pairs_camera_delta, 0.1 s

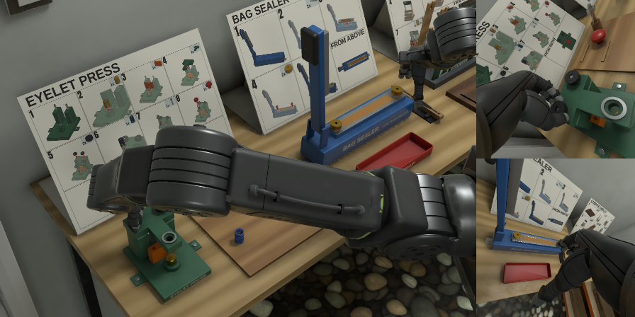R 331 -133 1118, -1 73 68, -5 -68 73, 81, tips 13 -10 103, 18 89 104, 3 89 105, -11 90 102, -24 88 86. L -192 111 1094, -1 74 68, 6 68 -73, 18, tips 14 -22 105, 20 -52 105, 5 -54 106, -9 -35 47, -18 -35 43. Base. Camera 939, 1 -73 -68

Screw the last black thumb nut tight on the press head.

R: position x=+0 y=+0 z=+0 | L: position x=-1 y=+1 z=-1 rotation rx=-0.3 ry=+15.8 rz=+14.6 grip=-15 thumb thumb_x=+1 thumb_y=-22 thumb_z=-8 index index_x=-1 index_y=+10 index_z=-4 middle middle_x=-1 middle_y=+12 middle_z=-6 ring ring_x=+0 ring_y=+0 ring_z=+0 little little_x=+0 little_y=+0 little_z=+0 | base forward=+0 left=+0 turn_left=+0.0
